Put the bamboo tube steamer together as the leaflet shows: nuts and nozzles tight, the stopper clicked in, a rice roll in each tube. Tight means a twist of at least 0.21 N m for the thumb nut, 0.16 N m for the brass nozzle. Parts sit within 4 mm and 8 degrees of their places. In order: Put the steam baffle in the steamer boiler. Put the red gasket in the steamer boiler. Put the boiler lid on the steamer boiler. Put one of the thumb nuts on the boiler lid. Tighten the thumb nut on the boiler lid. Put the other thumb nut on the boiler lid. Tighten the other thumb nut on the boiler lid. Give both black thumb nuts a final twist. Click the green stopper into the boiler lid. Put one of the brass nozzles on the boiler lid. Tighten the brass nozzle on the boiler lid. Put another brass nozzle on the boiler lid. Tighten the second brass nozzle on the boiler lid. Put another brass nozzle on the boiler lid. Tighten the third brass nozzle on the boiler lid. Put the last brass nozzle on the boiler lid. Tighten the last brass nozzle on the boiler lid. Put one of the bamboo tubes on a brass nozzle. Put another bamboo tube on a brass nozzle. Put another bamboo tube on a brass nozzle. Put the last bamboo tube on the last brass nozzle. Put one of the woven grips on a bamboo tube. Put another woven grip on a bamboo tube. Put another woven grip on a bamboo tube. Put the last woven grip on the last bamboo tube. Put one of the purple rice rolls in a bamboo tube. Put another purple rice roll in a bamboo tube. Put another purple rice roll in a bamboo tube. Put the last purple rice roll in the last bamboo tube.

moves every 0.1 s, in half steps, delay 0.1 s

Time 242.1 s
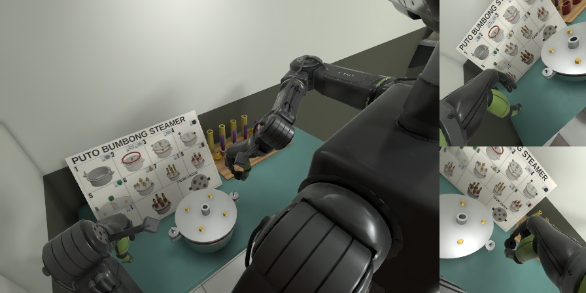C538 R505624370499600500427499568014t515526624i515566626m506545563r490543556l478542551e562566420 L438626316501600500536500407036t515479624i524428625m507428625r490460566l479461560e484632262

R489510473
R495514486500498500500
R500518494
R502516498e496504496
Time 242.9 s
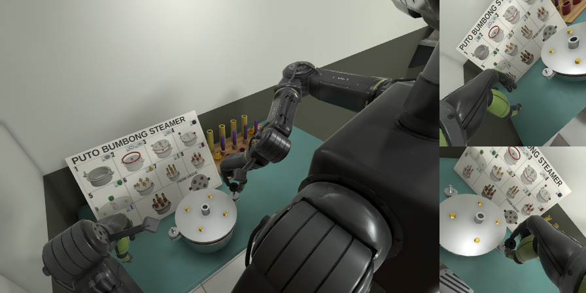C538 R502629364499600500423499563014t515526624i515566626m506545563r490543556l478542551e557569416 L438626316501600500536500407036t515479624i524428625m507428625r490460566l479461560e484632262

hold
hold
R504498502
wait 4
R502502500
R502504502
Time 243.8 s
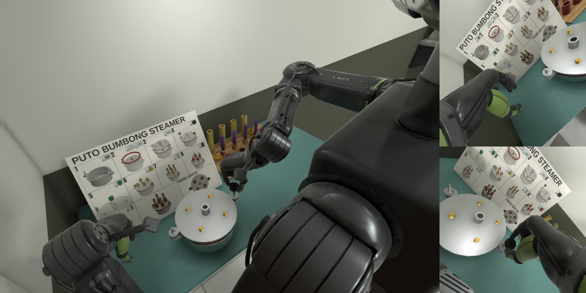C538 R502629364499600500423499563014t515526624i515566626m506545563r490543556l478542551e557569416 L438626316501600500536500407036t515479624i524428625m507428625r490460566l479461560e484632262

R504506500
R504506500
R504506500
R502504502
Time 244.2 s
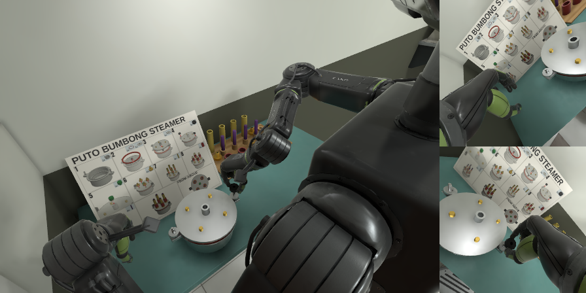C538 R503631364499600500423499563014t515526624i515566626m506545563r490543556l478542551e557570416 L438626316501600500536500407036t515479624i524428625m507428625r490460566l479461560e484632262

R502504502
R502504500
R504504500
R504498500t500510498i501489497
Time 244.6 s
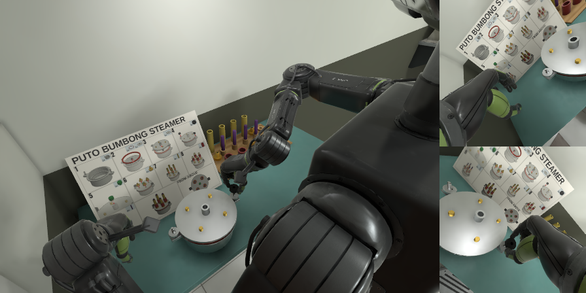C538 R502632365499600500423499563014t515526624i515566626m506545563r490543556l478542551e557571416 L438626316501600500536500407036t515479624i524428625m507428625r490460566l479461560e484632262

hold
hold
Ri502489497
hold
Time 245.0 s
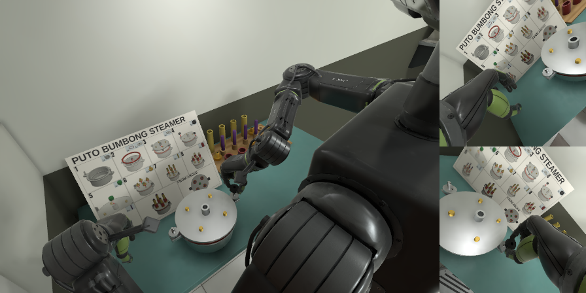C538 R502632365499600500423499563014t514526624i515566625m506544563r490543556l478542551e557571416 L438626316501600500536500407036t515479624i524428625m507428625r490460566l479461560e484632262

hold
Rt501506499i501494499
R502498498m500500501l501499501
Rr500499501
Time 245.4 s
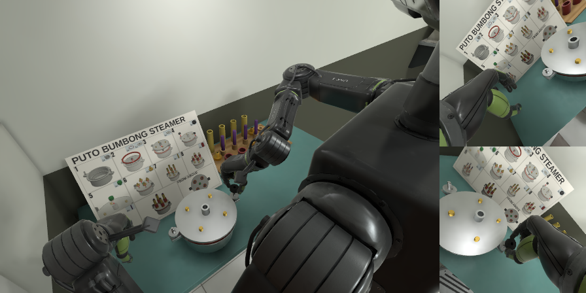C538 R503632365499600500423499563014t514526624i515566625m506544563r490543556l478542551e557571416 L438626316501600500536500407036t515479624i524428625m507428625r490460566l479461560e484632262

R502500498m500500502
hold
R502500498
hold
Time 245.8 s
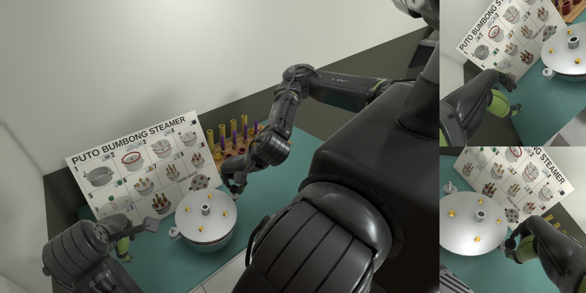C538 R502632364499600500423499563014t515526624i515566626m506544565r490542557l478541552e557571416 L438626316501600500536500407036t515479624i524428625m507428625r490460566l479461560e484632262

hold
R502500500
hold
hold
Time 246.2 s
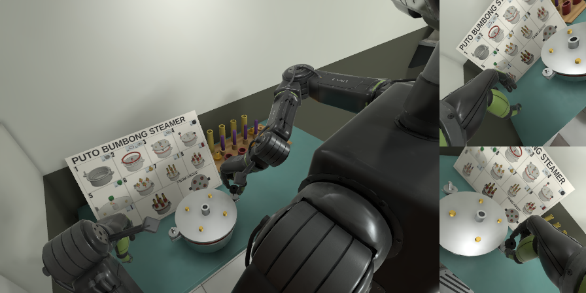C538 R502633364499600500423499564014t515526624i516566626m506544565r490542557l478541552e557571416 L438626316501600500536500407036t515479624i524428625m507428625r490460566l479461560e484632262

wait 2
R502500498
R502502498
hold
R504502500
R504504500
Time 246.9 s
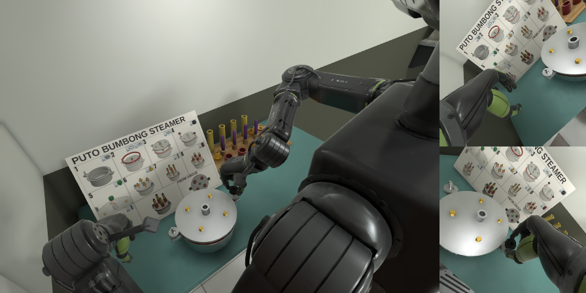C538 R502633364499600500423499564014t515526624i516566626m506544565r490542557l478541552e557572415 L438626316501600500536500407036t515479624i524428625m507428625r490460566l479461560e484632262

R502504500
R502504500
R504504500
R504504500
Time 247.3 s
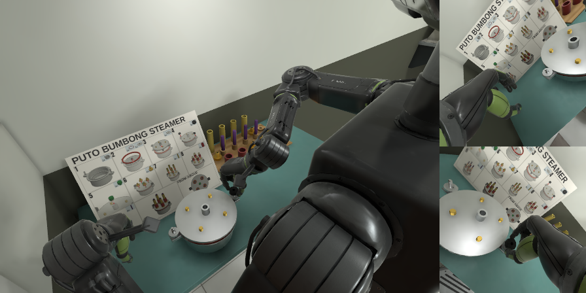C538 R502634364499600500423499563014t515526624i516566626m506544565r490542557l478541552e557573415 L438626316501600500536500407036t515479624i524428625m507428625r490460566l479461560e484632262

R502504500
R502504500
R504504500
R504504500
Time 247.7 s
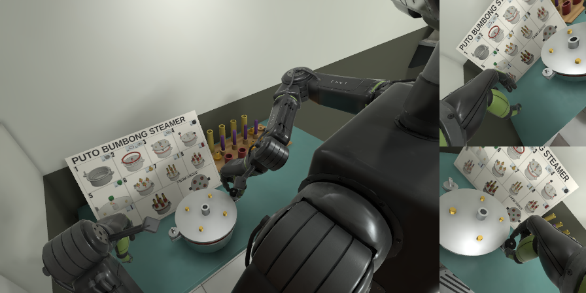C538 R502636364499600500423499563014t515526624i515566626m506544565r490542557l478541552e557574415 L438626316501600500536500407036t515479624i524428625m507428625r490460566l479461560e484632262

R502504498
R502498500t501507499i501491498l500500501
Rt501508498m500500499l501500500
Rr500501499l500500499
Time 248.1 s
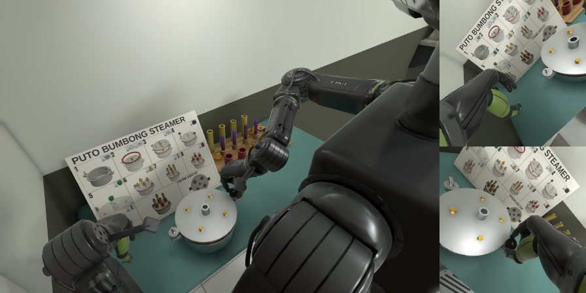C538 R502636364499600500423499563014t515527624i516566626m506544565r490542557l478541552e557574415 L438626316501600500536500407036t515479624i524428625m507428625r490460566l479461560e484632262

R504498500m500501498l500501499
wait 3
Rt500503499i500496499
Rt500499500i500501500
Rt500497500i500503500
Rt500496500i500504500
hold
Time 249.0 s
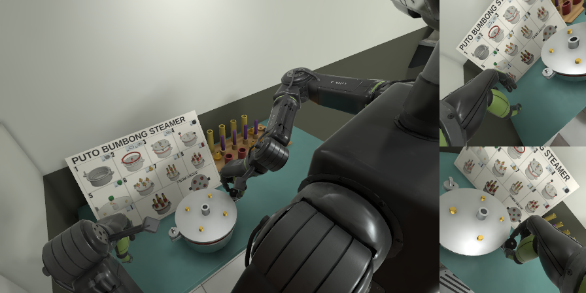C538 R502636364499600500423499563016t515525624i515567626m506545563r490543556l478542551e557574415 L438626316501600500536500407036t515479624i524428625m507428625r490460566l479461560e484632262

Rt500499500i500503500m500500501
Rm500499505r500500503l500499501
Ri500501500m500500506r500498506l501497504
R504498500m500500506r500499504l501498506
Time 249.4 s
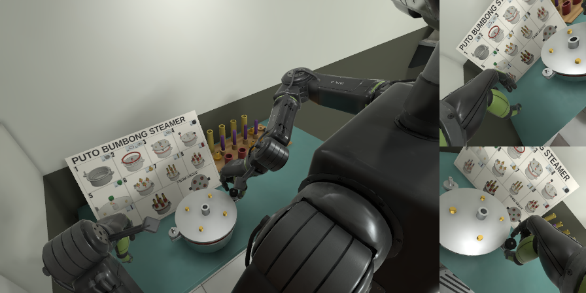C538 R502636364499600500423499563020t515523624i515571626m506545566r490543558l478541552e557574415 L438626316501600500536500407036t515479624i524428625m507428625r490460566l479461560e484632262

R506498504m500500505r500497504
Rm500500502r500498504l500500503
R506498502m500500502l500500502
Rm500500502l500500502
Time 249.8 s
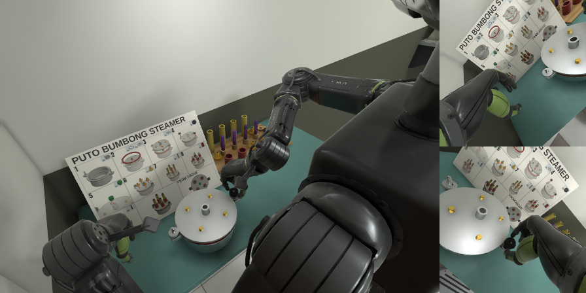C538 R503636364499600500423499563020t515523624i515571626m506545571r490539564l478540558e557574416 L438626316501600500536500407036t515479624i524428625m507428625r490460566l479461560e484632262

Rr500501501
Rt500502500i500496499m500499502r500501501
Rt500504500i500494499
R502498500t500504500
Rt500504500i500501500
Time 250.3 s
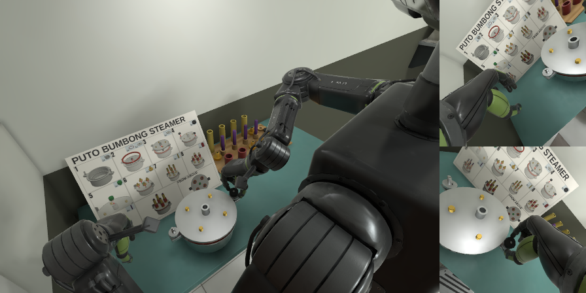C538 R503636364499600500423499563017t515525624i515569625m507544574r490540566l478540559e557574416 L438626316501600500536500407036t515479624i524428625m507428625r490460566l479461560e484632262

Rt500501500i500499500
Rt500505499i500495499m500500499r500500499l501500499
Rt501509498i501490498m500500497r500500497l501500497
hold
Rt501510498i501490498m500500497r500500497
Rm500500497r500500497l500500498
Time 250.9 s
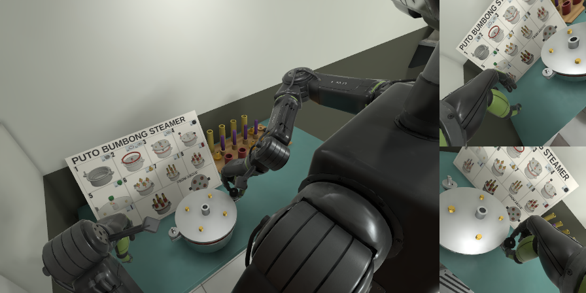C538 R503636364499600500423499564014t515527624i515567625m507544571r490540563l479540557e557574416 L438626316501600500536500407036t515479624i524428625m507428625r490460566l479461560e484632262

Rm500500497l500500498
Rm500500497r500500497l500500498
Rm500500497r500501497l500501498
hold
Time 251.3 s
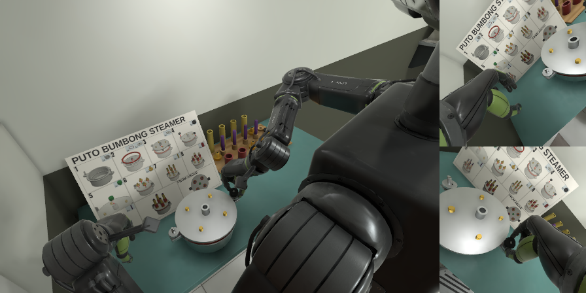C538 R503636364499600500423499564014t515527624i515567625m507544567r490540560l479540554e557574416 L438626316501600500536500407036t515479624i524428625m507428625r490460566l479461560e484632262

Rm500500497r500501498l500501498
hold
Rm500501498r500501498l500501498
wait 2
Rt500510498m500500499r499501499
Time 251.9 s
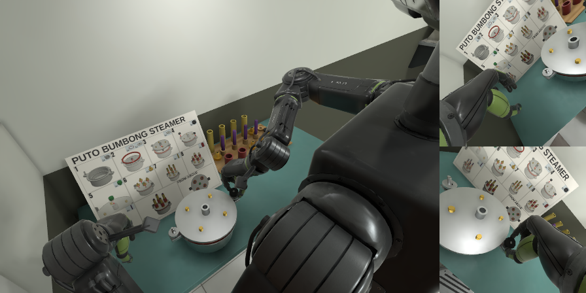C538 R503636364499600500423499563014t515527624i515567625m507545563r490542556l478542551e557574416 L438626316501600500536500407036t515479624i524428625m507428625r490460566l479461560e484632262

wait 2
Rt501508498i501492498m500500501r500500501l500500501
Rt500498500i500502500m500500502r500499502
Rt500495500i501505500m500500503r500499503l500499502
Rt495496500i506504500m500500503l501499502
Rt488500500i512500500m500500503r500500502
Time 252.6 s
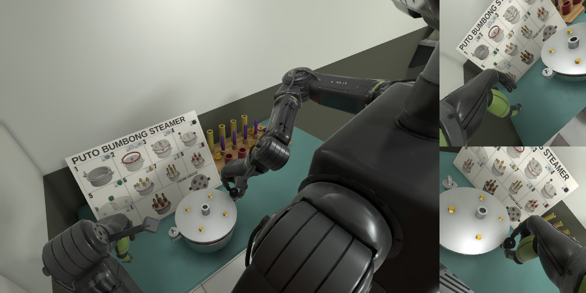C538 R503636364499600500423499563018t515524624i515570625m507545565r490541558l478541553e557574416 L438626316501600500536500407036t515479624i524428625m507428625r490460566l479461560e484632262

Rt483506500i515494500l501500502
Rt486508500i513492500m500500502r500500502
Rt495510500i505491500
Rt504511499i497490498
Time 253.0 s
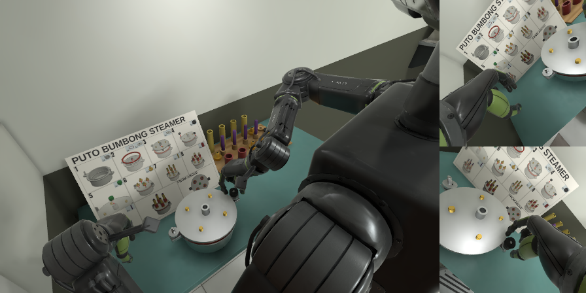C538 R503636364499600500423499563011t497528625i532565625m507544568r490541560l479541555e557574416 L438626316501600500536500407036t515479624i524428625m507428625r490460566l479461560e484632262

Rt509512499i493488497m500500501l500500501
Rt510507500i494492498
Rr500500501
Rt510505499i495493497m500500501
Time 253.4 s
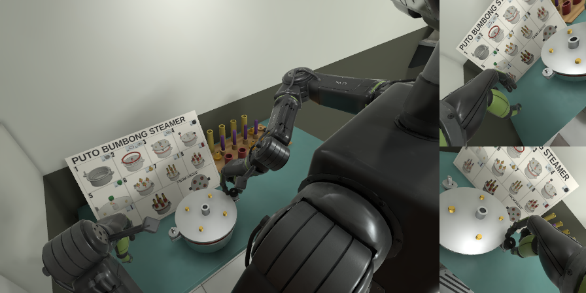C538 R503636364499600500423499563003t500534625i529561625m507544569r490541561l478541556e557574416 L438626316501600500536500407036t515479624i524428625m507428625r490460566l479461560e484632262

Rt510506499i494493497
Rt511506498i493493497
Rt511507498i492493497
Rt512508497i493492497
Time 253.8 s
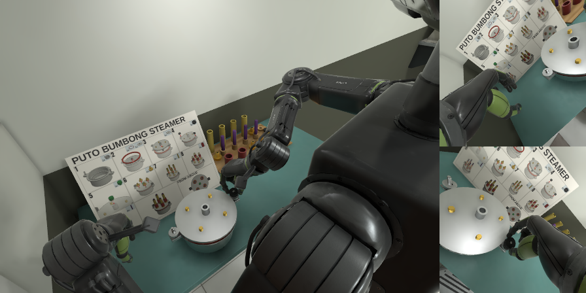C538 R503636365499600500423499563009t505531625i525564626m507544570r490541562l478541556e557574416 L438626316501600500536500407036t515479624i524428625m507428625r490460566l479461560e484632262

Rt511509497i494491497
Rt510510497i496490497
Rt504499500i496501500
Rt502496500i498504500
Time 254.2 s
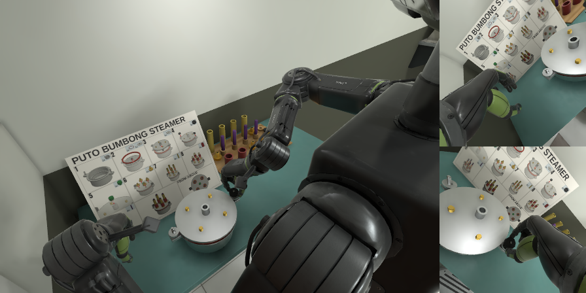C538 R503636365499600500423499563013t514527625i516566625m507544570r490541562l478541556e557574416 L438626316501600500536500407036t515479624i524428625m507428625r490460566l479461560e484632262

Rt501495500i499505500
Rt497496500i503504500
Rt490500500i509501500
Rt485505500i515496500
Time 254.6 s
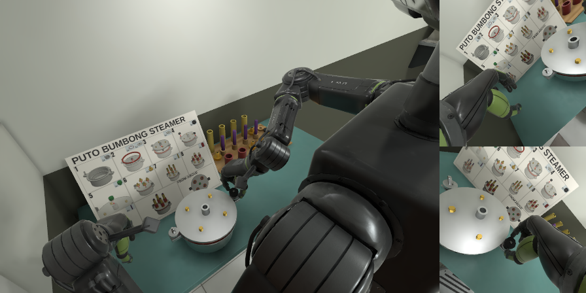C538 R503636364499600500423499563020t513523625i517571626m507544570r490541562l478541556e557574416 L438626316501600500536500407036t515479624i524428625m507428625r490460566l479461560e484632262

Rt485508500i515492500
Rt491509499i508491499
Rt500510499i500490498
Rt507512499i494489497
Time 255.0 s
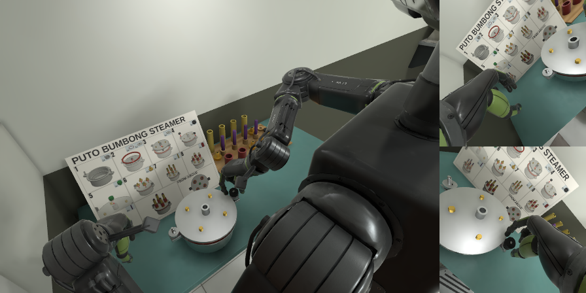C538 R503636364499600500423499563008t497531625i532563625m507544570r490541562l478541556e557574416 L438626316501600500536500407036t515479624i524428625m507428625r490460566l479461560e484632262

Rt509511499i493489497
Rt510506500i495492498
Ri495493498
Rt511505499i494493497
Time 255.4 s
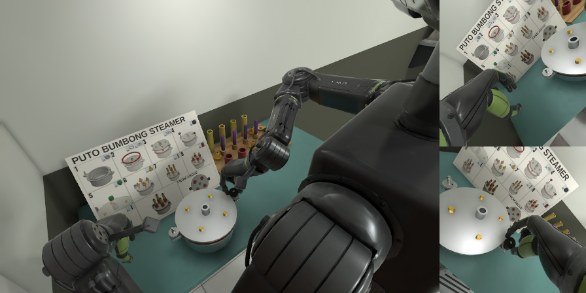C538 R503636364499600500423499564004t500534624i529561625m507544570r490541562l478541556e557574416 L438626316501600500536500407036t515479624i524428625m507428625r490460566l479461560e484632262

Rt512505498i493493497
Rt512506498i492493497
Rt512508498i492492497
Rt512509498i493491497
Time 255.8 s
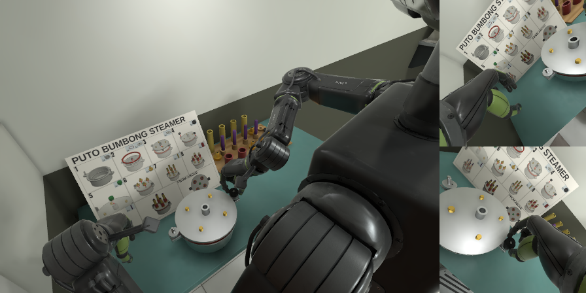C538 R503636365499600500423499563010t506529624i523565625m507544570r490541562l478541556e557574416 L438626316501600500536500407036t515479624i524428625m507428625r490460566l479461560e484632262

Rt511510497i495490497
hold
Rt503498500i498502500
Rt501495500i500505500
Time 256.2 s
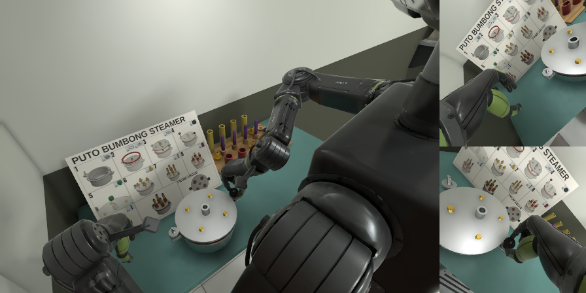C538 R503636365499600500423499563013t515527625i515567625m507544570r490541562l478541556e557574416 L438626316501600500536500407036t515479624i524428625m507428625r490460566l479461560e484632262

Rt499495500i502505500
Rt493498500i507502500
Rt487502500i513497500
Rt484507500i515493500
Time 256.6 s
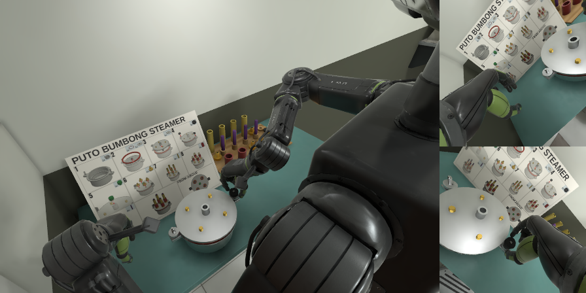C538 R503636364499600500423499563020t511523625i519571625m507545570r490541562l478541556e557574416 L438626316501600500536500407036t515479624i524428625m507428625r490460566l479461560e484632262

Rt488509500i511492500
Rt496510499i503491499
Rt505511499i496490498
Rt509512499i493488497
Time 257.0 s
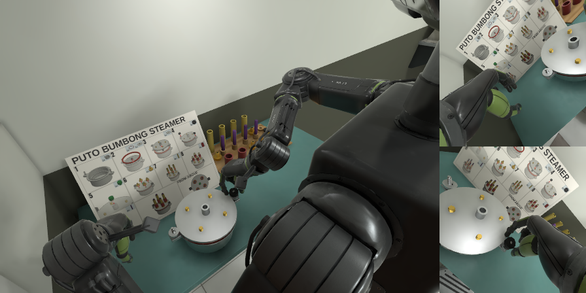C538 R503636364499600500423499563005t497533625i532561625m507545570r490541562l478541556e557574416 L438626316501600500536500407036t515479624i524428625m507428625r490460566l479461560e484632262

Rt510506500i495492498
Ri495493498
Rt510505499i494493497
Rt511505499i493494497
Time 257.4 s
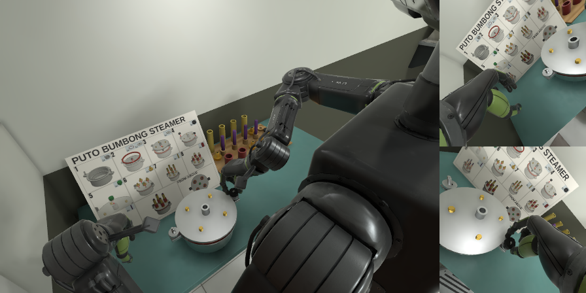C538 R503636364499600500423499563004t501534625i529561625m507544570r490541562l478541556e557574416 L438626316501600500536500407036t515479624i524428625m507428625r490460566l479461560e484632262

Rt512506498i493493497
Rt512507498i493493497
Rt512508497i494492497
Rt511510497i494491497
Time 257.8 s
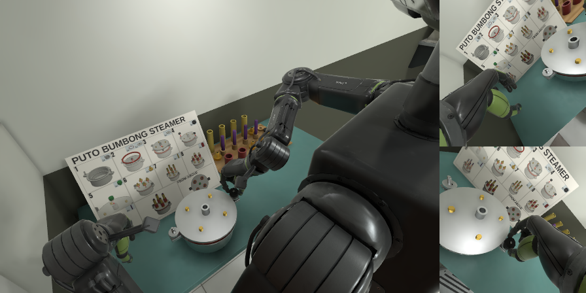C538 R503636365499600500423499563011t507529625i522565625m507544570r490541562l478541556e557574416 L438626316501600500536500407036t515479624i524428625m507428625r490460566l479461560e484632262

Rt510511497
Rt504499500i496502500
Rt502496500i499504500
Rt501495500i500505500
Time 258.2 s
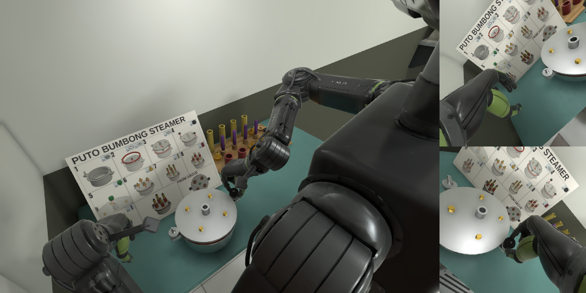C538 R503636364499600500423499563015t514526625i515568625m507545570r490541562l478541556e557574416 L438626316501600500536500407036t515479624i524428625m507428625r490460566l479461560e484632262

Rt496497500i504503500
Rt489500500i510500500
Rt484505500i515495500
Rt485508500i514492500
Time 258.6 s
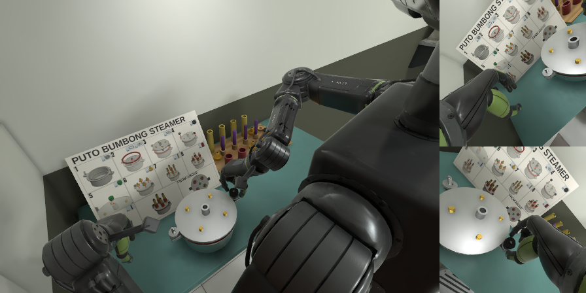C538 R503636364499600500423499563019t508523625i522571625m507545570r490541562l478541556e557574416 L438626316501600500536500407036t515479624i524428625m507428625r490460566l479461560e484632262

Rt493509499i507491499
Rt502511499i498490498
Rt509512499i494489497
Rt511508500i494491498
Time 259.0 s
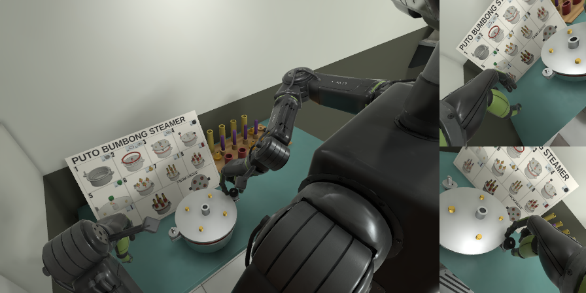C538 R503636364499600500423499563004t499534624i531561625m507544570r490541562l478541556e557574416 L438626316501600500536500407036t515479624i524428625m507428625r490460566l479461560e484632262

hold
Rt510505500i494493498
R502500500t510506499i493493497
Rt511506498i492493497
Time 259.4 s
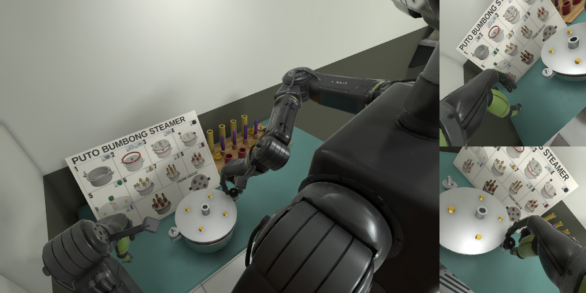C538 R503636364499600500423499563006t502533625i528562626m507545570r490541562l478541556e557574416 L438626316501600500536500407036t515479624i524428625m507428625r490460566l479461560e484632262

Rt512507498i493493497
Rt511508497i493492497
Rt511510497i494491497
Rt509511497i495490497
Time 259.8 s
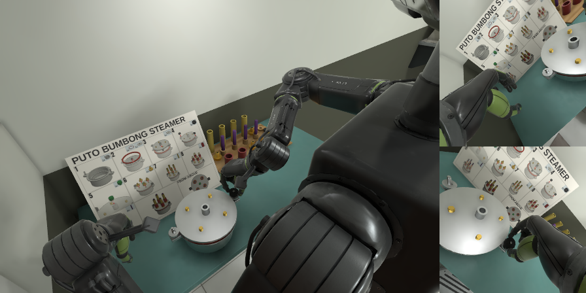C538 R503636365499600500423499563012t510528625i520565625m507545570r490541562l478541556e557574416 L438626316501600500536500407036t515479624i524428625m507428625r490460566l479461560e484632262

Rt504499500i496501500
Rt502497500i498504500
Rt501495500i500505500
Rt498496500i502504500
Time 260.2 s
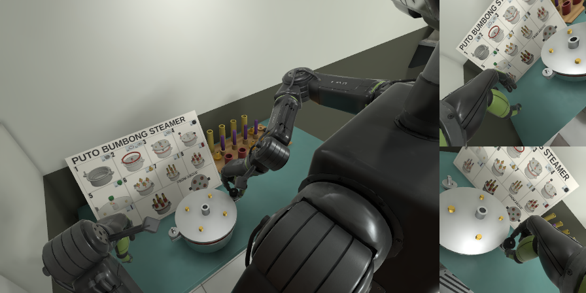C538 R503636364499600500423499563016t514525625i515568625m507545570r490541562l478541556e557574416 L438626316501600500536500407036t515479624i524428625m507428625r490460566l479461560e484632262

Rt492499500i508501500
Rt486504500i514497500
Rt484508500i515493500
R504498500t490509500i510492500
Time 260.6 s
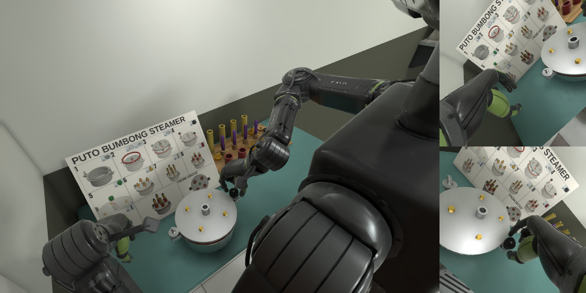C538 R503636364499600500423499563017t504525625i526569625m507545570r490541562l478541556e557574416 L438626316501600500536500407036t515479624i524428625m507428625r490460566l479461560e484632262

Rt499510499i502491499
Rt507512499i495489498
Rt509512499i493488497
Rt509506500i494492498
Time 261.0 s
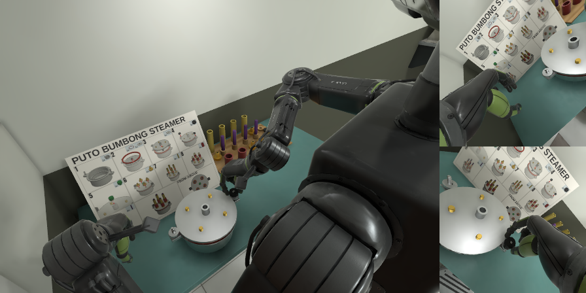C538 R503636364499600500423499563003t500535624i530560625m507545570r490541562l478541556e557574416 L438626316501600500536500407036t515479624i524428625m507428625r490460566l479461560e484632262

Rt509505500
Rt510505499i494493497
Rt511505499i494493497
Rt512506498i493493497
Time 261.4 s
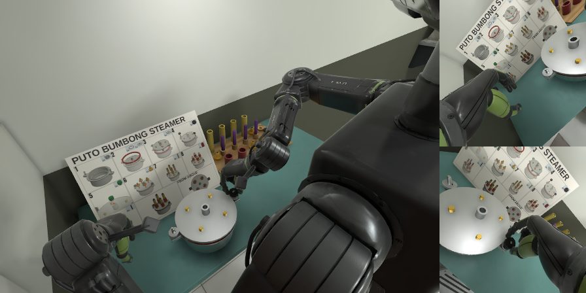C538 R503636364499600500423499563006t502533625i527562626m507545570r490541562l478541556e557574416 L438626316501600500536500407036t515479624i524428625m507428625r490460566l479461560e484632262

Rt512507498i493492497
Rt512509497i493492497
Rt511510497i494490497
Ri496490497
